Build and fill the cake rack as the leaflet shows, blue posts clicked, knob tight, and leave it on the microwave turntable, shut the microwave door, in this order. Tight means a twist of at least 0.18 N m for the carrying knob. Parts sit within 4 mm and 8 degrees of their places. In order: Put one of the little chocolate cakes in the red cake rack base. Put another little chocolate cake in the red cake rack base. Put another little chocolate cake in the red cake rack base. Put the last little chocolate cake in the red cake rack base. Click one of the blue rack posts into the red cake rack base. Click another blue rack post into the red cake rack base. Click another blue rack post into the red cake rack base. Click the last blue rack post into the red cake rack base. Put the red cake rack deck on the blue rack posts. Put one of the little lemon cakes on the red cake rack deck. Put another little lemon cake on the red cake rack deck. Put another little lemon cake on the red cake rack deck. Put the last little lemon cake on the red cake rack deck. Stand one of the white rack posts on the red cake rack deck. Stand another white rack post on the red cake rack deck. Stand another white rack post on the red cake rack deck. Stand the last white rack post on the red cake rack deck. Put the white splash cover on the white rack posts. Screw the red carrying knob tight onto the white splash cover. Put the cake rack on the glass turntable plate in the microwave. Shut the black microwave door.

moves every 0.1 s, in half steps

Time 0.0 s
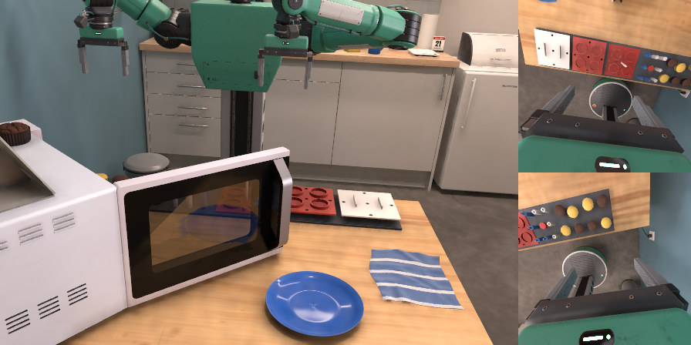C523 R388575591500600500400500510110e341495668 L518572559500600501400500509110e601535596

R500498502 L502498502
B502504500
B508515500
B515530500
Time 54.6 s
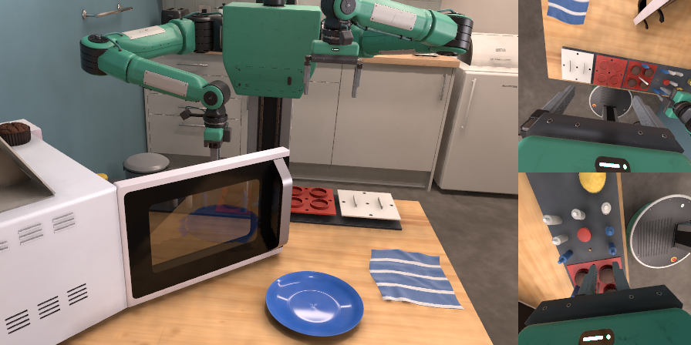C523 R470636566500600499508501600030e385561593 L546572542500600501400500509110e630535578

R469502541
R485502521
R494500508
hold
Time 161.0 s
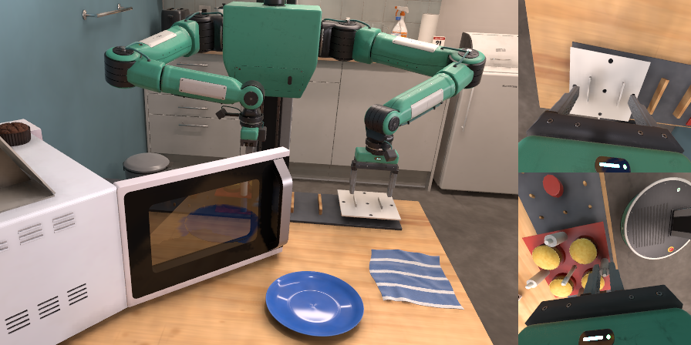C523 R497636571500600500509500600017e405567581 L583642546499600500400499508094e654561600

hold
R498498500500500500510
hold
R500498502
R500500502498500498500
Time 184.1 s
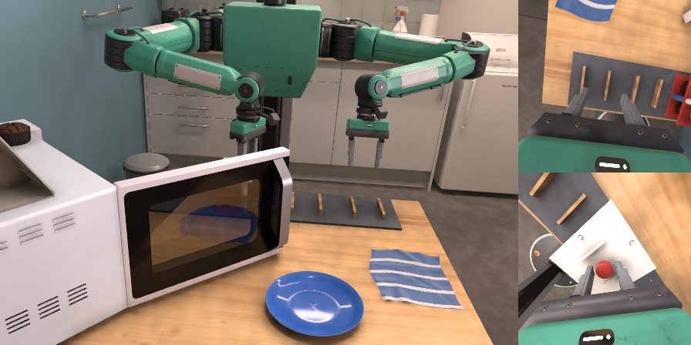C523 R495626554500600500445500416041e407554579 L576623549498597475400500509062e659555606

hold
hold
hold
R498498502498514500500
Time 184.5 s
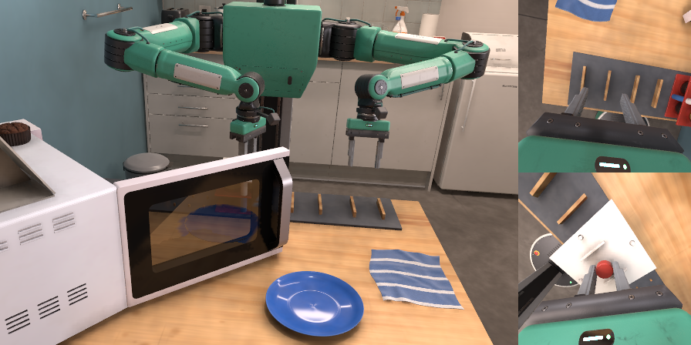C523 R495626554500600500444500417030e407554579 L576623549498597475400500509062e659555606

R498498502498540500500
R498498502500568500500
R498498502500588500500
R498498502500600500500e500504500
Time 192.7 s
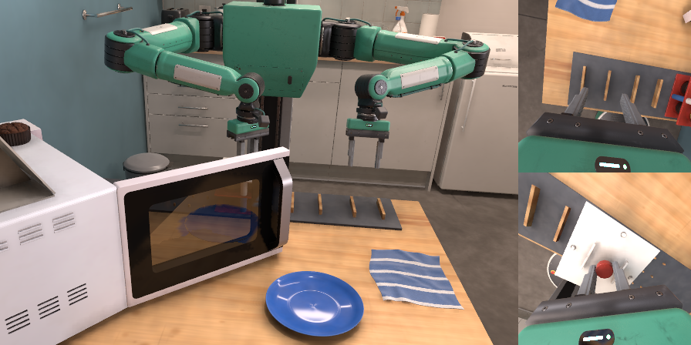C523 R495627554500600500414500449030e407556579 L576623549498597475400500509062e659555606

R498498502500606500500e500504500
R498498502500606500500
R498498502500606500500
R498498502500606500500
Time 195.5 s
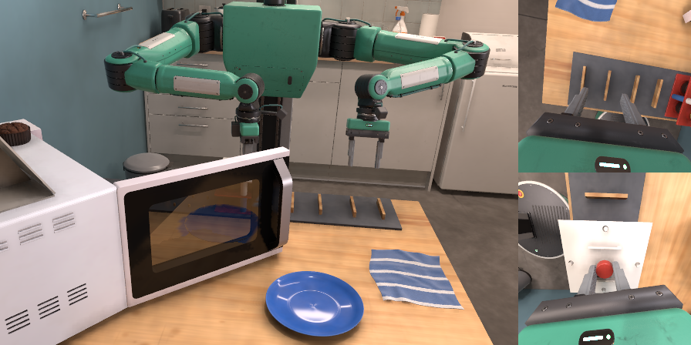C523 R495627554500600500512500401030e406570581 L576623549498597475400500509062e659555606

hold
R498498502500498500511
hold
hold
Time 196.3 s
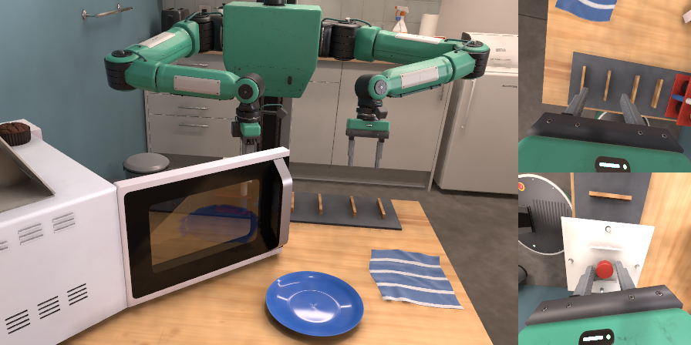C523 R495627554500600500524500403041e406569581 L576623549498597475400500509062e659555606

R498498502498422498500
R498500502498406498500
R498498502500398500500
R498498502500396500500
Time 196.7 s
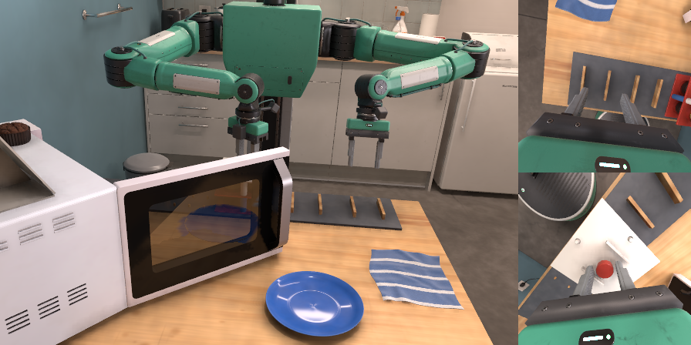C523 R495627553500600500581500441041e406566581 L576623549498597475400500509062e659555606

R500498502500396500500
R498498502500396500500e504484496
R498498502500396500500
R498498502498396498500
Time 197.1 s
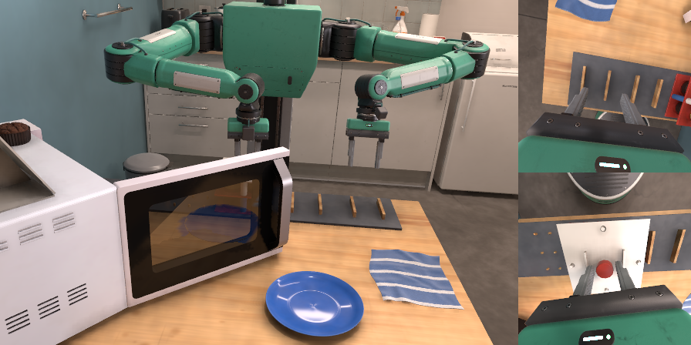C523 R495627553500600500599500514041e406563580 L576623549498597475400500509062e659555606

R498498504500396498500
R498498502500396500500
R498498502500396500500
R500498502500396500500
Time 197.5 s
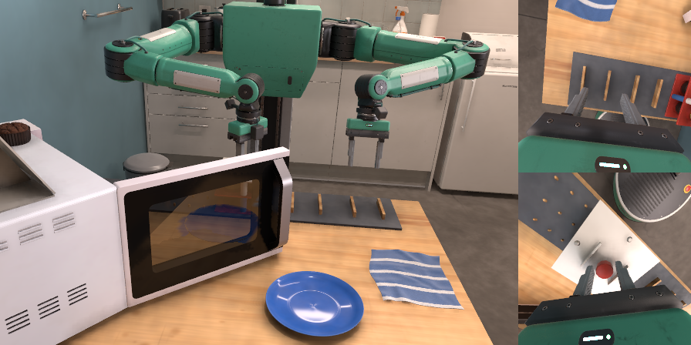C523 R495627554500600500561500579041e406562580 L576623549498597475400500509062e659555606

R498498502500398500500e500484498
R498498502500396500500
R498498502500396498500
R500498502500396498500
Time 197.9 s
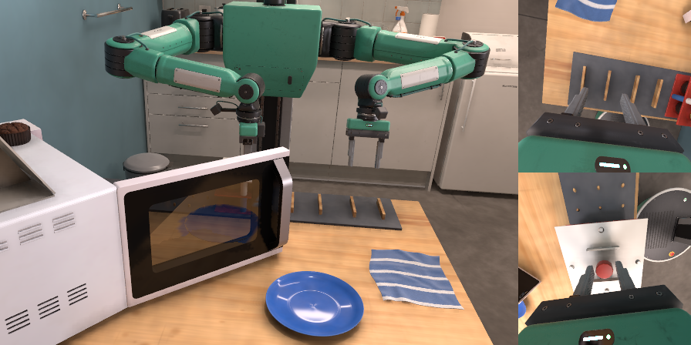C523 R495627554500600500489500599041e406559580 L576623549498597475400500509062e659555606

R498498502500396500500
R498498502500396500500
R498500502500396500500
R498500502500396500500
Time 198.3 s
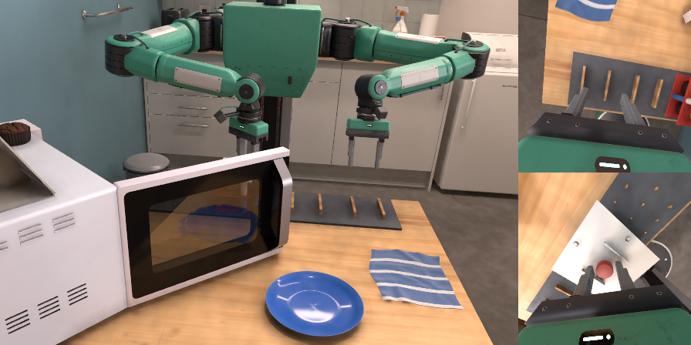C523 R495627554499600500423499564041e407558579 L576623549498597475400500509062e659555606

R498498502500396500500e502486498
R498498502500396498500
R498498502500396498500
R498498502500398500500
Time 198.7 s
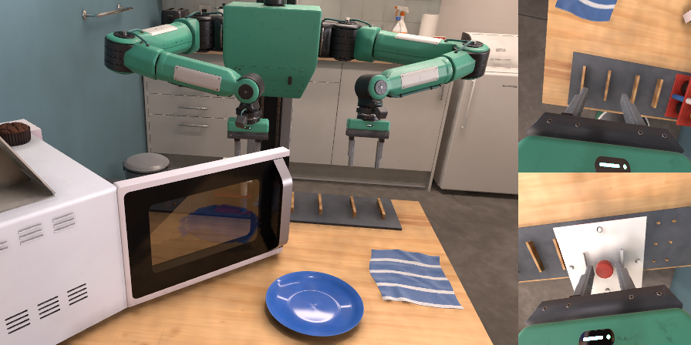C523 R495627554500600500400500492041e407556579 L576623549498597475400500509062e659555606

R498498502500398500500
R498498502500398500500
R498498502498412500500
R498498502498434500500
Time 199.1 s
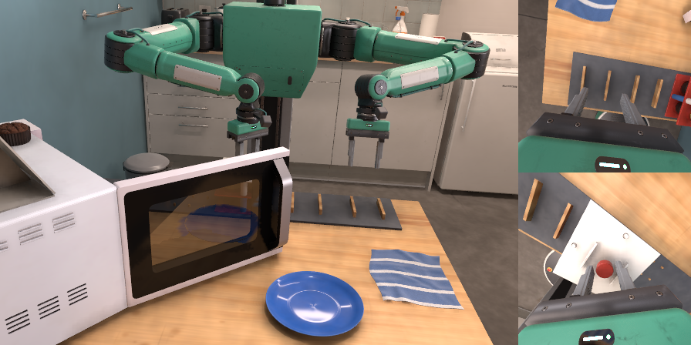C523 R495627554500600499427499431041e407555579 L576623549498597475400500509062e659555606

R498498502500462500500
hold
hold
R500498502500500500460
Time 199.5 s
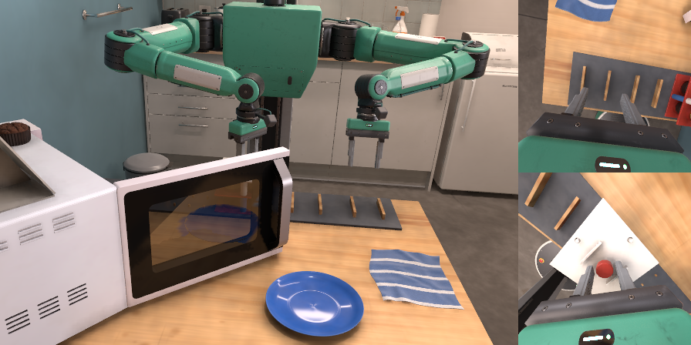C523 R495627554500600499436499424041e407555579 L576623549498597475400500509062e659555606

hold
hold
R498500502
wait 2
R498500502500526500500e500498500
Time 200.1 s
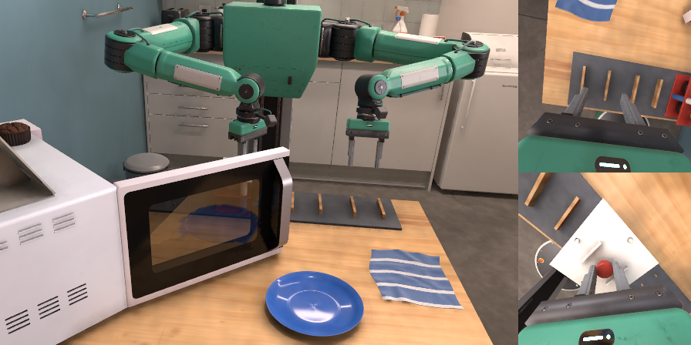C523 R495627554500600500434499425030e407555579 L576623549498597475400500509062e659555606

R498500502500554500500
R498500502500576500500
R498500502498590500500
R498500502498598500500
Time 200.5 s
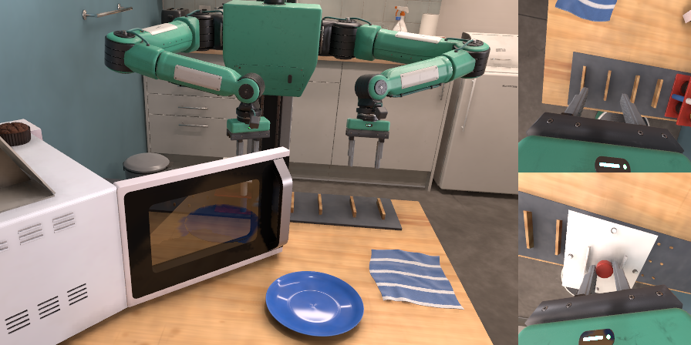C523 R495627554500600499403499474030e407556579 L576623549498597475400500509062e658554606

R498500502498600500500
R498500502500602500500e500506500
R498500502500602500500
R498500502500600500500
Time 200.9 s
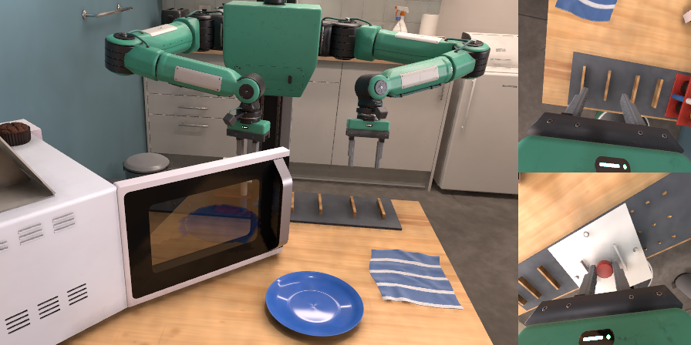C523 R495627554499600499411500546030e407557579 L576623549498597475400500509062e658555606

R498500502500600500500
R498500502498600500500
R498500502498600500500e500506500
R498500502500600500500
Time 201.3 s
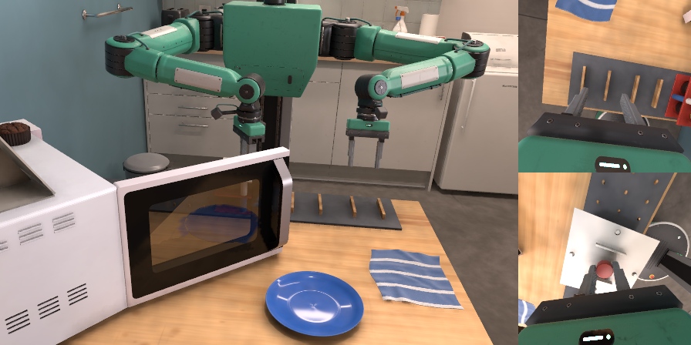C523 R495627554499600500466500594030e407559579 L576623549498597475400500509062e658555606

R498500502500598500500
R498502502498584500500
R498502502498568500500
R498502502498552500500
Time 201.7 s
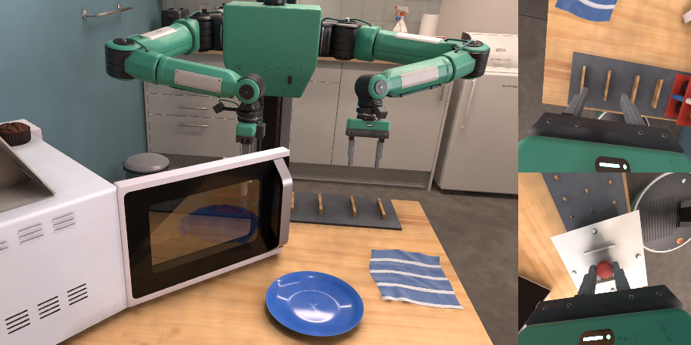C523 R495627554499600500523500597030e407561580 L576623549498597475400500509062e659555606

R496500502498542500500
R496502502498538500500
R498502502498536500500
R498500502498536500500e504496498
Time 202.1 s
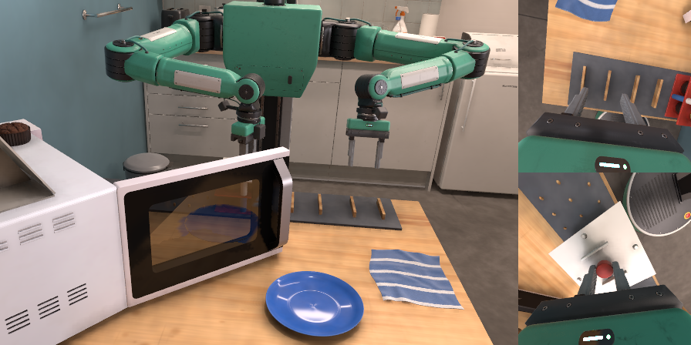C523 R495627554500600500549500587030e406562580 L576623549498597475400500509062e659555606

R498500502500538500500
R498502502500538502500
R498502502498536502500
R498500502498536500500
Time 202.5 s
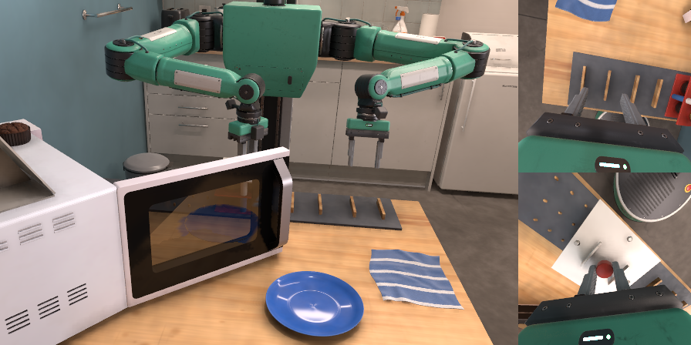C523 R495627554499600500571500570030e406561580 L576623549498597475400500509062e659555606

R498500502498538500500
R498502502500538500500
R498502502500536500500
R498500502500536502500
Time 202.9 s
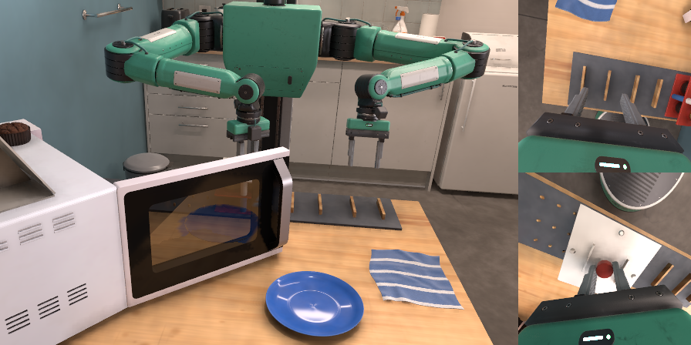C523 R495627553500600500588500548030e406563580 L576623549498597475400500509062e659555606

R498500502500538502500
R498502502498538500500
R498502502498536500500
R498502502500528500500
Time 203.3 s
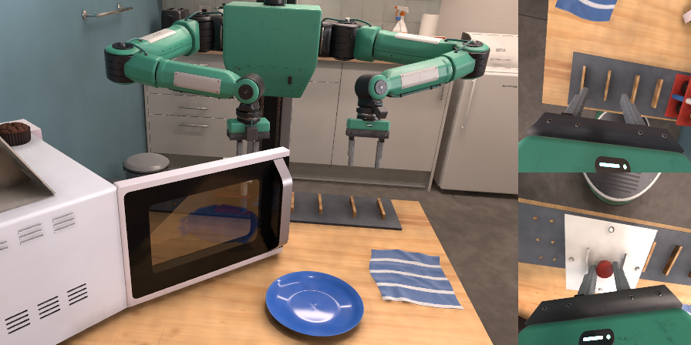C523 R495627553500600500597500523030e406564580 L576623549498597475400500509062e659555606

R498500502500518502500
R498500502500512502500
R498500502500512500500
R498500502500512500500
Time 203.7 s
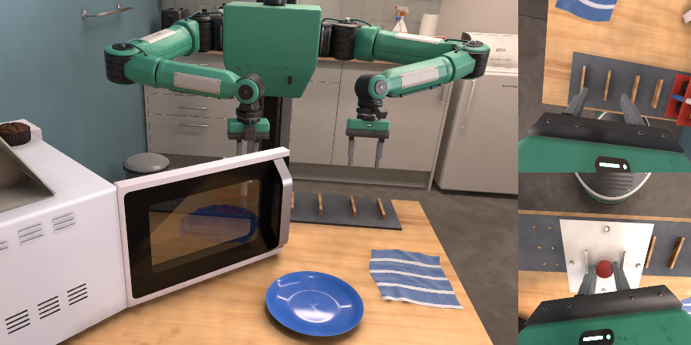C523 R495627553500600500599500513030e406564580 L576623549498597475400500509062e659555606

R498500502500512502500
R498500502500514500500
R498500502500514500500
R498500502500512502500
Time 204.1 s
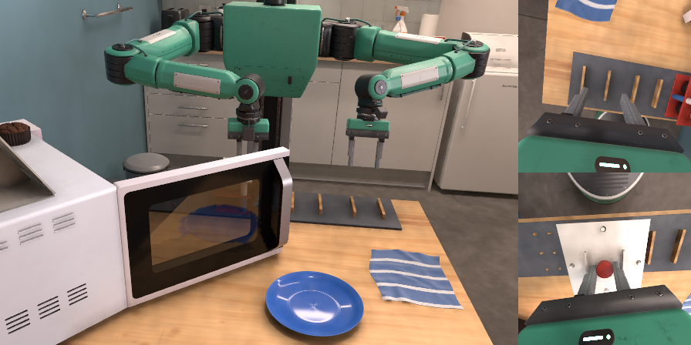C523 R495627553500600500600500503030e406564580 L576623549498597475400500509062e659555606

R498500502500512500500
R498500502500512500500
R498500502500512502500
R498500502500514500500
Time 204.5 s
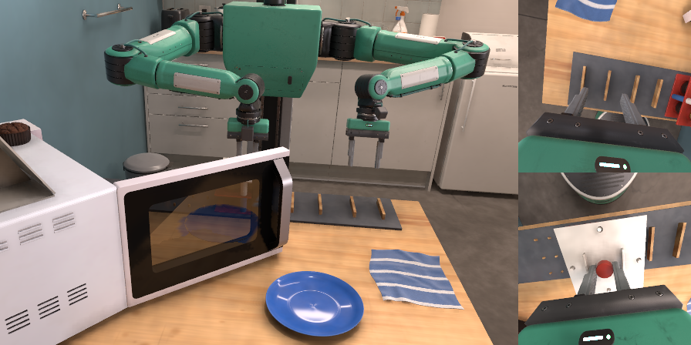C523 R495627553500600500600500495030e406565580 L576623549498597475400500509062e659555606

R498500502500514500500
R498498502500494500500
hold
hold
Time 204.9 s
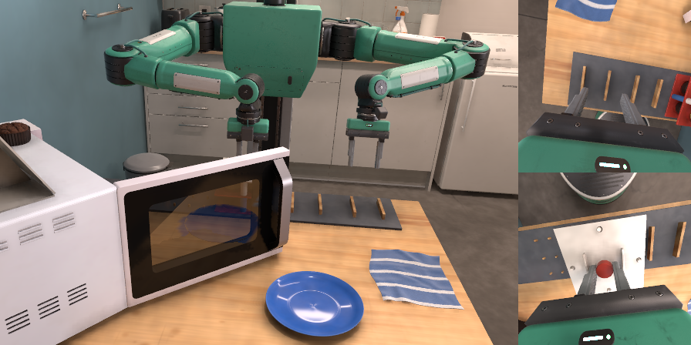C523 R495627553500600500600500496030e406565580 L576623549498597475400500509062e659555606

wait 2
R498498502500506500500
R498498502500514500500
R498498502500520500500
R498498502500520500500
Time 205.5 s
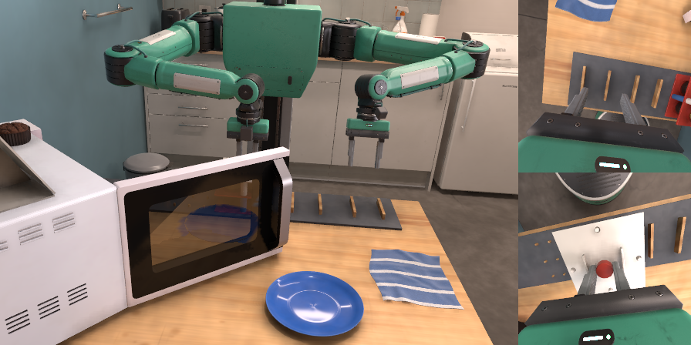C523 R495627554500600500599500488030e406565581 L576623549498597475400500509062e659555606

hold
R498498502500506500500
hold
hold
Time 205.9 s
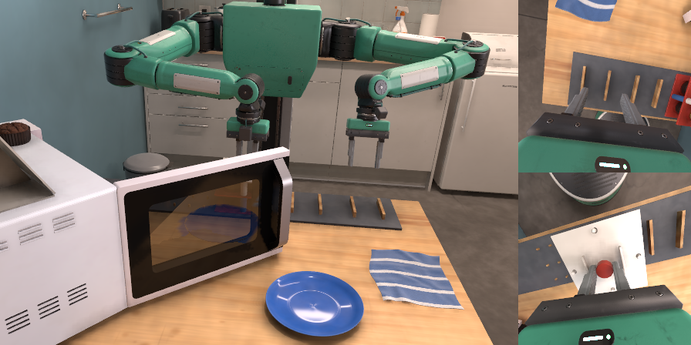C523 R495627554500600500598500482030e406566581 L576623549498597475400500509062e659555606

R498498502500500500512
hold
hold
hold
hold
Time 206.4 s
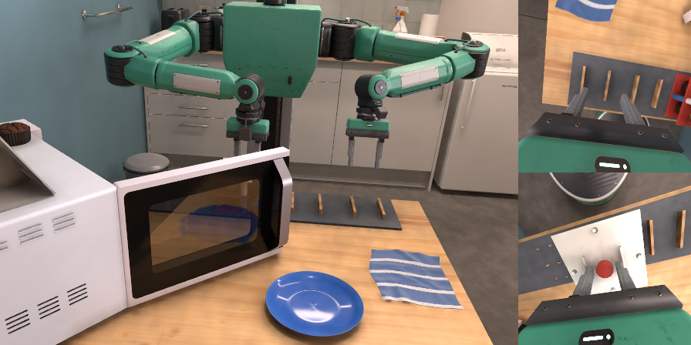C523 R495627553500600500598500482042e406565581 L576623549498597475400500509062e659555606

hold
R500494502 L498494502
R498484502e502484500 L498482502e498486496
R498468502e502468500 L498466502e498468496
R498454502e502456500 L498454502e498454496
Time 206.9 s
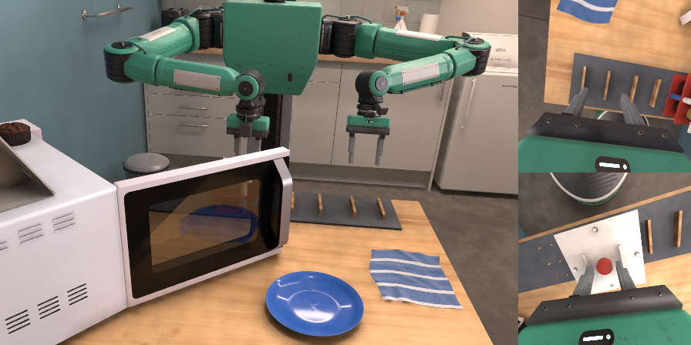C523 R495624553500600500598500482042e406562581 L576620549498597475400500509062e659552606

R498446504e502452498 L498446504e498452498
R498446502e502454498 L498446502e498456498
R498454502e502460500 L500454502e498462498
R498456502e502460500 L498454500e498460496
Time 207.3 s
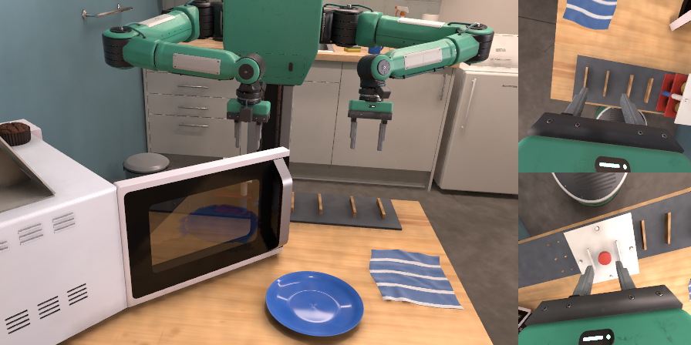C523 R495613554500600500598500482042e406552580 L576609549498597475400500509062e659542606

R498454502e502458500 L498452502e498456496
R498454502e502456500 L498454502e498456496
R498460502e502458500 L498460502e498456496
R498472502e502466500 L498470502e498462494
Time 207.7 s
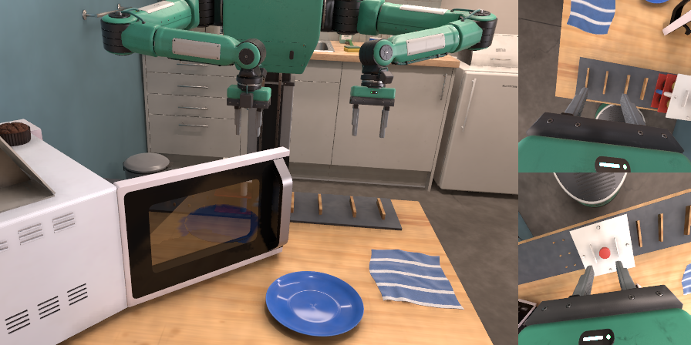C523 R495604554500600500598500482042e406542580 L576600549498597475400500509062e659532606

R500486502
hold
R498498502
hold
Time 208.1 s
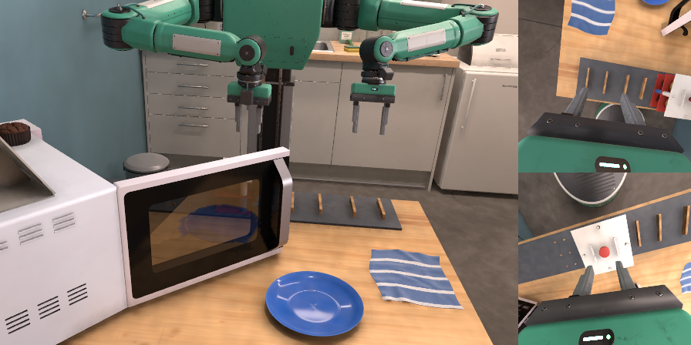C523 R495603553500600500598500482042e406540580 L576599549498597475400500509062e658530606

hold
hold
R500500502
R504502506500500498500
R508508512502498494500
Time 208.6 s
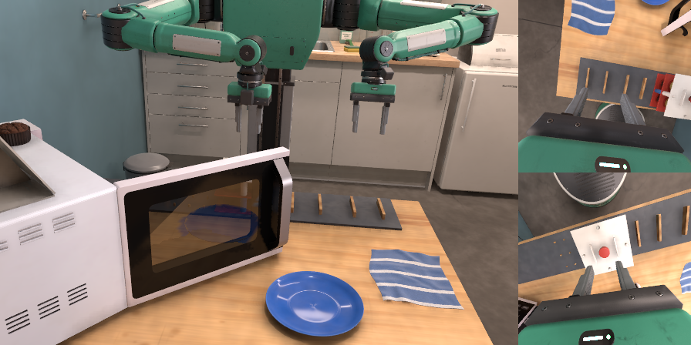C523 R495603554500600500598500482042e406541580 L576598549498597475400500509062e659530606

R513514516504496490500
R519518521504494488500
R525522527505494484500e496540510
R529524531507492480500e495550514
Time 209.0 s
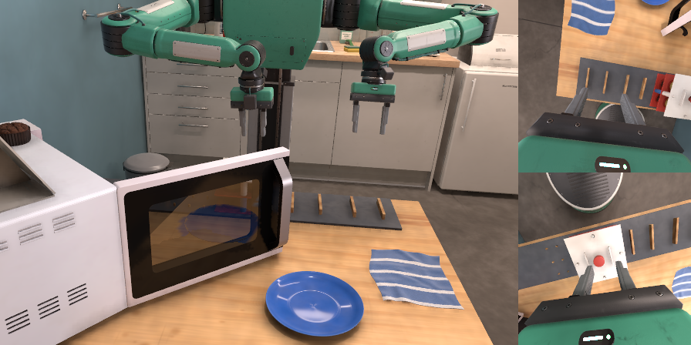C523 R500607558509600503599491486042e405546582 L576598549498597475400500509062e659530606

R533528535507492478500e497554516
R537528539507492476500e495554518
R542528545507492472500e493560524
R544528548507492468500e491566530
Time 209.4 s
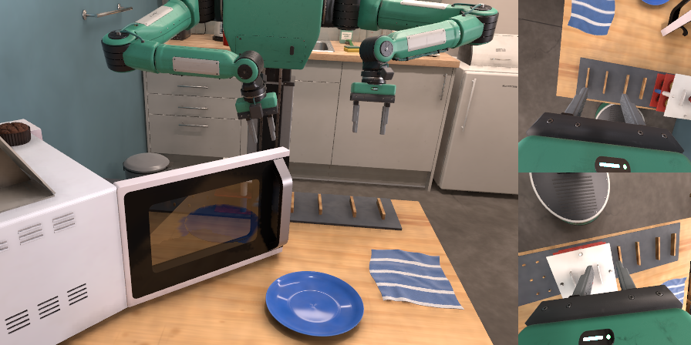C523 R508613565526596510596475491042e404558586 L576598549498597475400500509062e658530606

R548524552507492466500e491570534
R550522554507494464500e493572538
R550518554505496462500e492574544
R548512556505496460500e490576552
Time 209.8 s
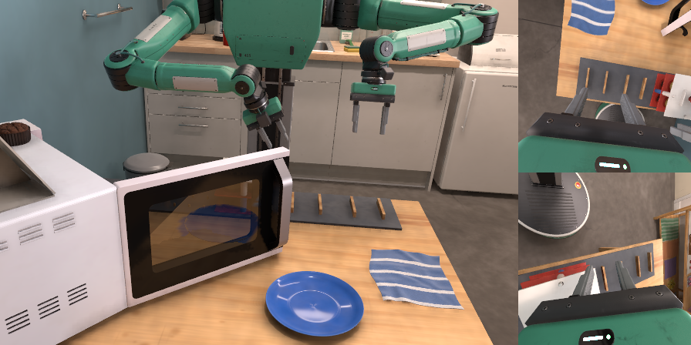C523 R519618576550585516587451494042e402573594 L576598549498597475400500509062e658530606

R546506556504498458500e490576558
R544502554504502458500e490574566
R540498553502504458500e493574572
R536492547500508456500e491570578
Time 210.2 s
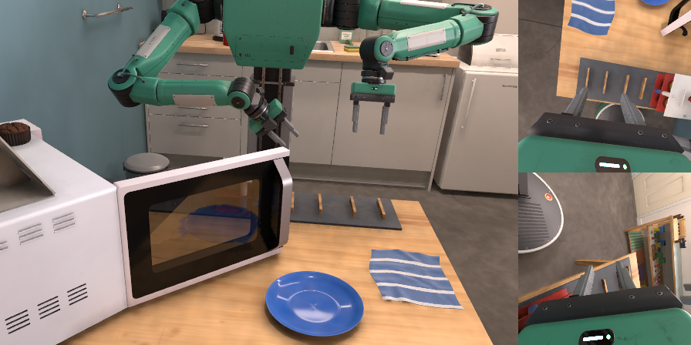C523 R529619588573566518568427492042e401589608 L576598549498597475400500509062e658530606

R532488543498512456500e491568584
R523484539498514458500e491562590
R517482535499518460500e491556594
R509480530497522462500e492550598
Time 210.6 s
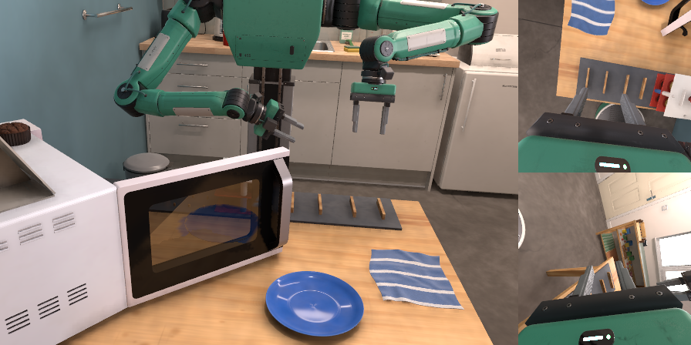C523 R535617596591541509542410488042e399602626 L576598549498597475400500509062e658530606

R501480526495524464500e492544602
R493480520495526466500e492538604
R485480517495528470500e492530604
R477484515493532474500e492522604
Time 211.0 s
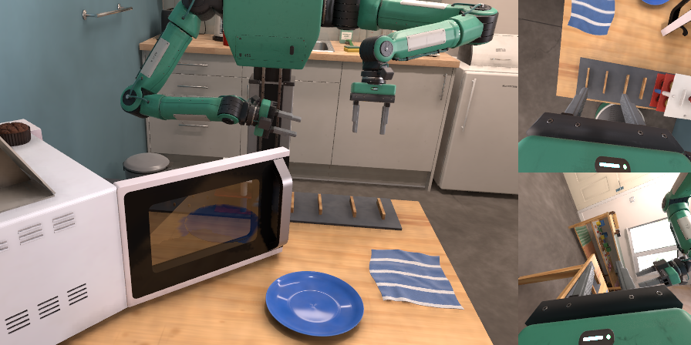C523 R534613600598518489516402486042e397610649 L576598549498597475400500509062e658530606

R470484513493534478500e494514604
R464486511493534480500e494508604
R458490509493534484500e494502600
R454494510494536488500e493496596
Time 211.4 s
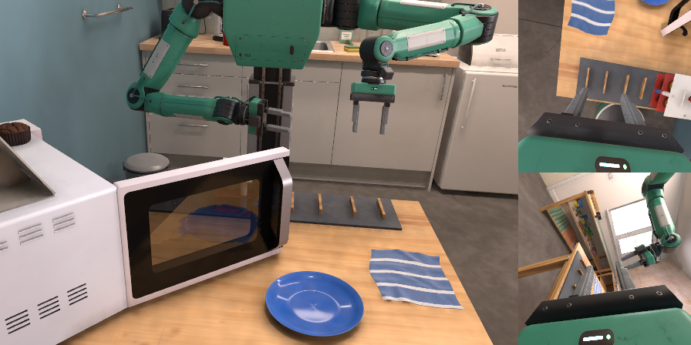C523 R526610602594503465499401490042e396612671 L576598549498597475400500509062e658530606

R450494510496536490500e495490592
R448494510496534492500e495484586
R446498510496532496500
R446498512496532498500
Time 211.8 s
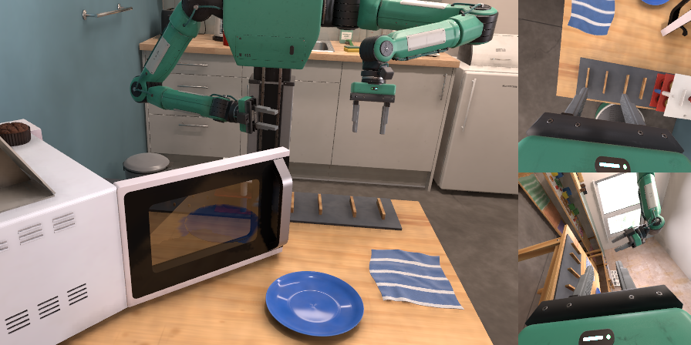C523 R515610604582497443492400494042e395609690 L576598549498597475400500509062e658530605

R446500514496530500500
R448500514496528502500
R450500514496526504500
R453500516498524504500
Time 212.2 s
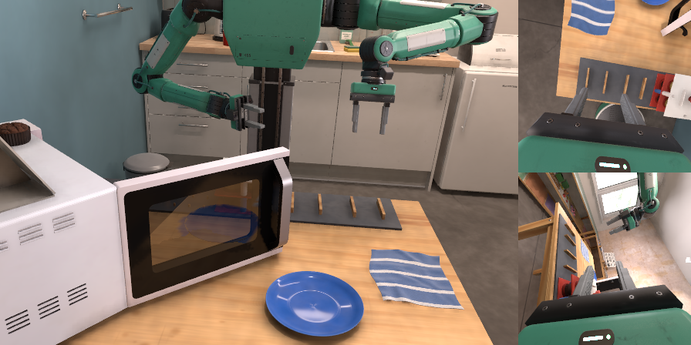C523 R504610607569497427493400498042e393603703 L576598549498597475400500509062e658530605

R455500516498522504500
R459500515498520504500
R464500513500518506500
R470500511500516506500
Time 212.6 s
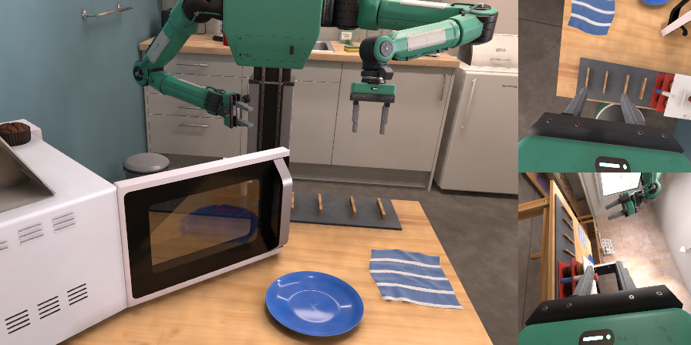C523 R496610610557499418497400499042e393597713 L576598549498597475400500509062e658530605

R474498511500512504500
R478498509498510502500
R484500507498506502500
R490500504500504502500
